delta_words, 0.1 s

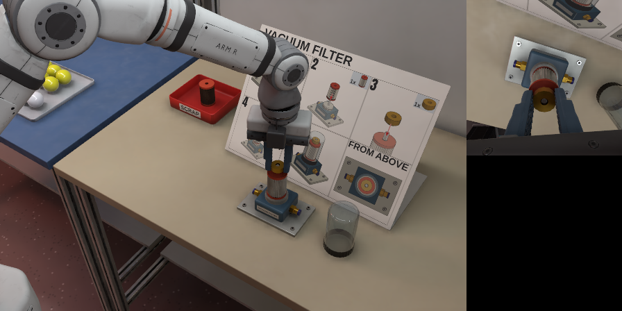R 65 669 716, 0 100 0, 98 0 -22, 24. Base. Camera 799, -2 67 74, 100 3 0

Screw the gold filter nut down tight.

R left 1 near 1 cw 29 close 24 B500500500
